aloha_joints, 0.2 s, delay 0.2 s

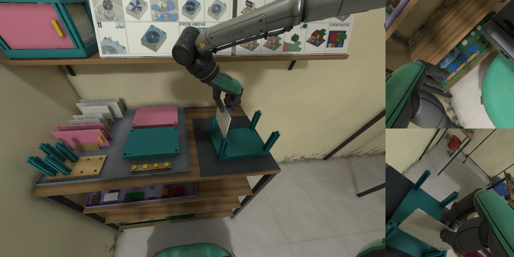R joints 136 16 -127 91 -74 105 -35, 498 -158 1019, -3 -10 -99, 2 -99 10, 0, tips 16 39 124, 24 53 125, 6 54 125, -10 43 56, -22 42 50. L joints -49 8 -1 87 10 10 -9, 68 249 468, 4 6 -100, -99 10 -3, 96, tips 15 12 123, 21 -106 124, 4 -106 125, -13 -107 122, -28 -104 102. Torso joints 225. Base. Head -6 36. Camera 150 -9 1279, 71 -9 -70, -10 -99 2
[-0.855, 0.144, -0.023, 1.514, 0.175, 0.170, -0.149, 1.00, 0.015, 0.012, 0.123, 0.021, -0.106, 0.124, 0.004, -0.106, 0.125, -0.013, -0.107, 0.122, -0.028, -0.104, 0.102, 2.377, 0.278, -2.224, 1.591, -1.298, 1.841, -0.612, 0.00, 0.016, 0.039, 0.124, 0.024, 0.053, 0.125, 0.006, 0.054, 0.125, -0.010, 0.043, 0.056, -0.022, 0.042, 0.050, 0.225, 0.000, 0.000, 0.000, -0.106, 0.628]

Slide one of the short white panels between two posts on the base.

[-0.855, 0.144, -0.023, 1.513, 0.175, 0.170, -0.149, 1.00, 0.015, 0.012, 0.123, 0.021, -0.106, 0.124, 0.004, -0.106, 0.125, -0.013, -0.107, 0.122, -0.028, -0.104, 0.102, 2.364, 0.278, -2.230, 1.598, -1.306, 1.828, -0.599, 0.00, 0.019, 0.052, 0.120, 0.022, 0.045, 0.122, 0.006, 0.047, 0.122, -0.011, 0.042, 0.056, -0.021, 0.041, 0.051, 0.225, 0.000, 0.000, 0.000, -0.106, 0.628]
